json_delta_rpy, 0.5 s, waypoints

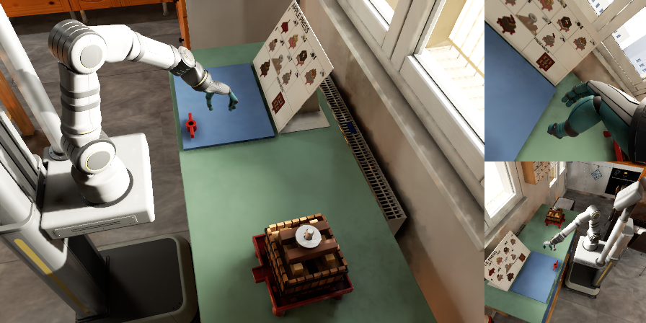R 422 196 164, 0 0 -100, 100 -10 0, 47, tips 13 10 105, 17 69 105, 4 69 105. Base. Camera 289 -677 987, 14 61 -78, 98 -22 1

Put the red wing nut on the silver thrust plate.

{"arm": {"position": {"x": -96.4, "y": 72.0, "z": -94.5}, "rotation": {"roll": 0.2, "pitch": -0.2, "yaw": 1.8}, "thumb": {"thumb_x": 0.1, "thumb_y": -0.3, "thumb_z": 0.0}, "index": {"index_x": 0.0, "index_y": 0.2, "index_z": 0.0}, "middle": {"middle_x": 0.0, "middle_y": 0.1, "middle_z": 0.0}}, "base": {"forward": 0.0, "left": -0.1, "turn_left": 0.0}}
